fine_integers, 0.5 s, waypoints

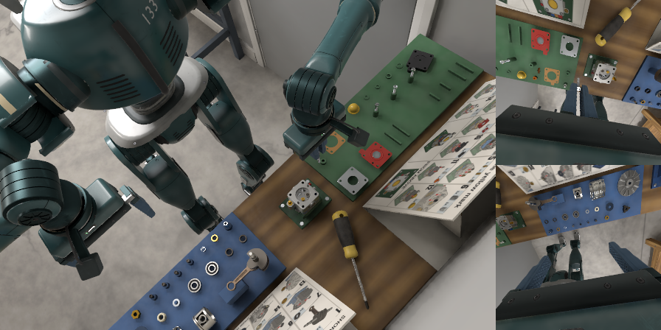R 348 -229 298, 0 0 -100, 0 -100 0, 110. L 424 138 154, 0 1 -100, 0 -100 -1, 8. Base. Camera 692 -94 888, -42 14 -89, 66 72 -20
34788,-22920,29819,-31414,17,-6,11000,42385,13770,15391,-31364,14,60,766,0,0,0

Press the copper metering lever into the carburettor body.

34782,-22929,29786,-31402,12,1,11000,43356,5784,13753,-31380,79,23,0,-44,8,3
